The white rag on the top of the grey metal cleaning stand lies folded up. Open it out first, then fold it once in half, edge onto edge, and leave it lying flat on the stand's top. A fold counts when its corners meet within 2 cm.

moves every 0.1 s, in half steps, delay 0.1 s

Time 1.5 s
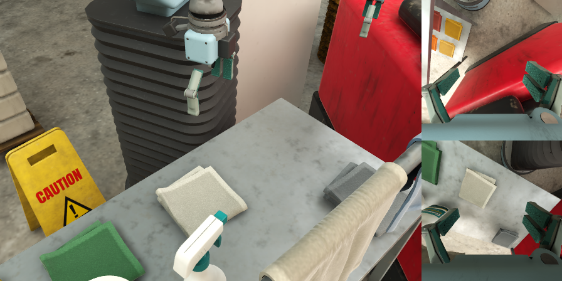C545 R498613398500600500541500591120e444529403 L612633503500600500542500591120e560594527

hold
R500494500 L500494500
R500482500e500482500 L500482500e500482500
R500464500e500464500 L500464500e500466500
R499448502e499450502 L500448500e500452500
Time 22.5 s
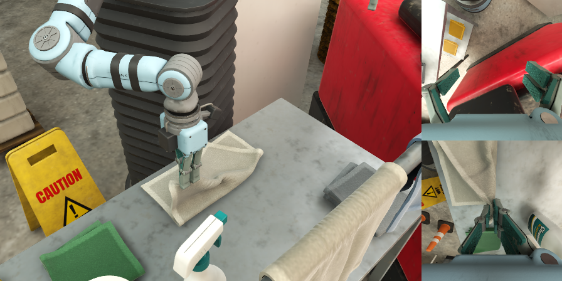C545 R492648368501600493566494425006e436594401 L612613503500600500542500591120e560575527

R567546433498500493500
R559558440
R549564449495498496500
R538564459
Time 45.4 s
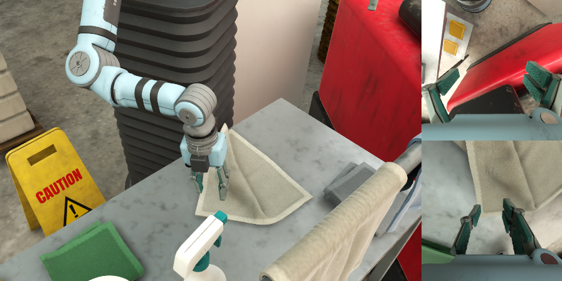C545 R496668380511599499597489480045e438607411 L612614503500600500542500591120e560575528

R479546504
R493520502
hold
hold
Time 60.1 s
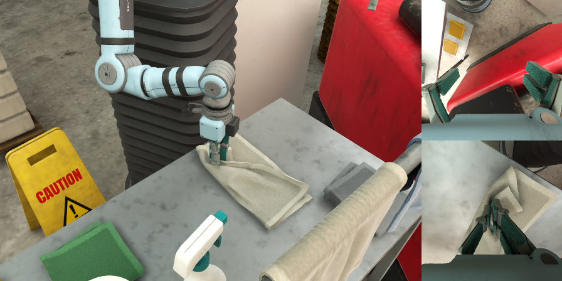C545 R502663406500600500541500591003e447619426 L612614503500600500542500591120e560575527

hold
hold
hold
hold
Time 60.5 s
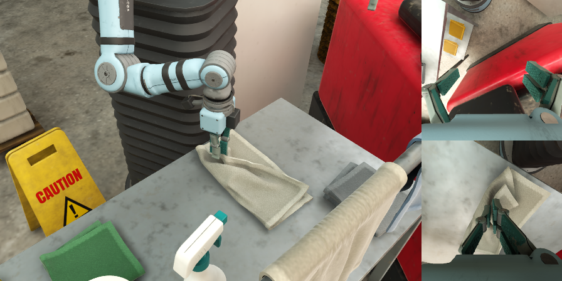C545 R503663406500600500541500591003e447619426 L612614503500600500542500591120e560575527

R505482504503508497500
R509466508505514494500
R511458506506518492500
R511460506506518492500
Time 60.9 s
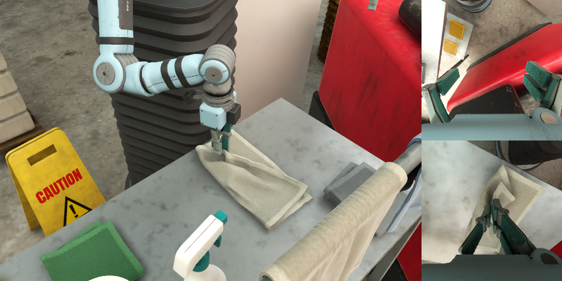C545 R504657407503600502548496587003e447617423 L612614503500600500542500591120e560575527

R511458506506518492500
R509460508508516493500
R506474505505512497500
R503490503
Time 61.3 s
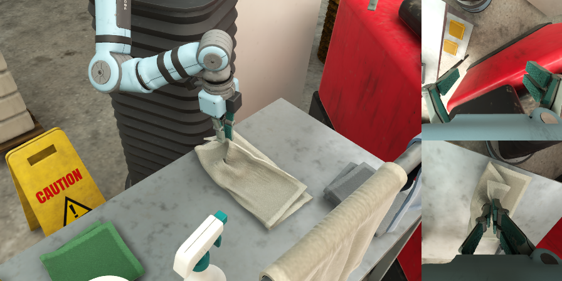C545 R506650408508600505557491581003e447614418 L612614503500600500542500591120e560575527

hold
hold
hold
hold
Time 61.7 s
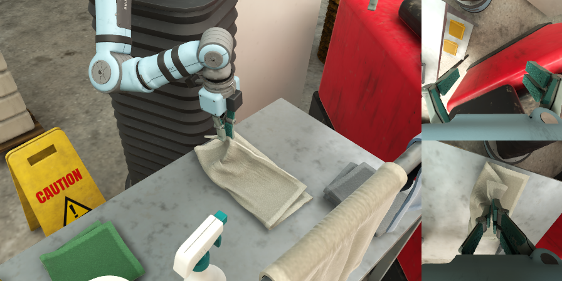C545 R506650408508600506558491581003e447614418 L612614503500600500542500591120e560575527

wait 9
R509502520499512492500
R521504540497524485500
R527510553495530483500
R525516551494530488500
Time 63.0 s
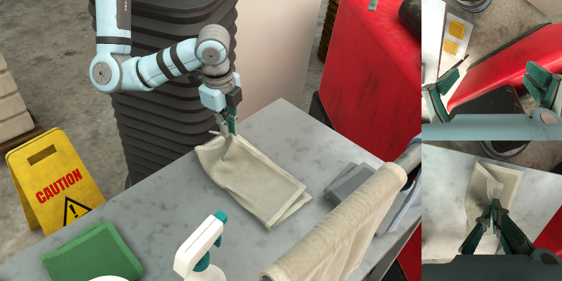C545 R510651416518598501569487571003e446619425 L612614503500600500542500591120e560574527

R526526547492530494500
R524534543490530502500
R524540537490528510500
R522544533489524517500
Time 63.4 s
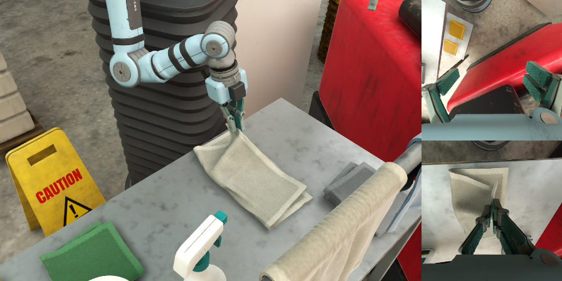C545 R514658424516598493581491558003e455627447 L612614503500600500542500591120e560575527

R520546529490522522500
R518542525490518525500
R513526516493510518500
hold
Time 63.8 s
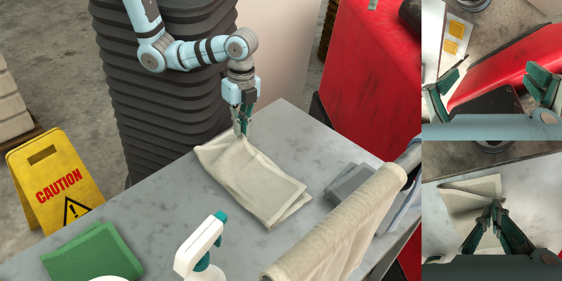C545 R518666428499599486588507547003e467627462 L612614504500600500542500591120e560575527

hold
R498500499
hold
hold
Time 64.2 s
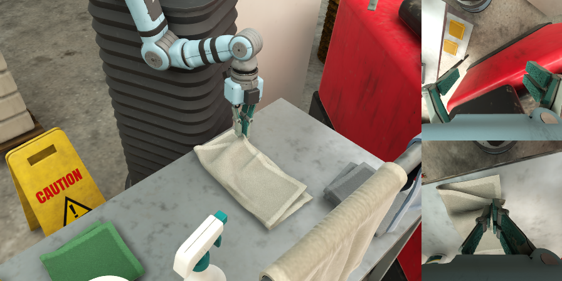C545 R518666428499599485588508547003e467626462 L612614503500600500542500591120e560575527

hold
R508504491501502506500
R515510484502506510500
R519514479502508510500
R520514478502508510500
